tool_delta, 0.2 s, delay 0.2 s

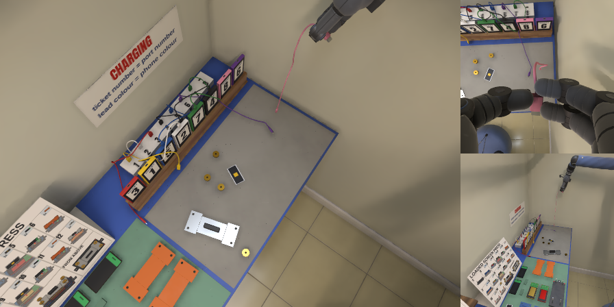R 220 551 520, -23 96 16, 67 3 74, 4, tips 0 -16 159, 15 6 161, -15 15 161. Base. Camera 1880, 1 94 35, 100 -1 0

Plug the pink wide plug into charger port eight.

R500500500500500500496t500506497i500495498m500495498 B500500500
